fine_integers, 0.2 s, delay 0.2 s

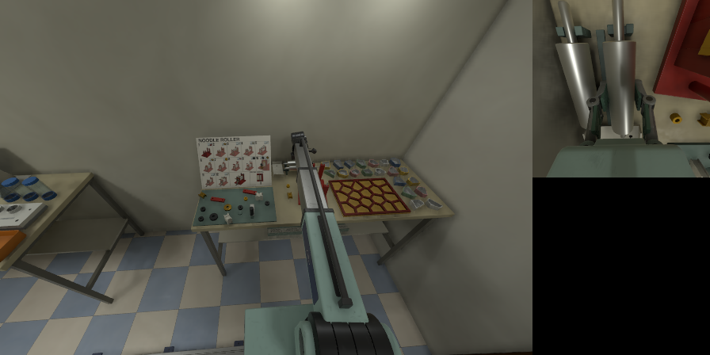R 897 -108 34, 1 -18 -98, -100 -1 -1, 38. Base. Camera 38 165 791, 72 -5 -69, -6 -100 0
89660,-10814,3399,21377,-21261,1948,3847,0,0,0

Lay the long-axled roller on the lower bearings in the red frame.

89703,-10884,12263,21376,-21261,1969,2701,0,-1,0
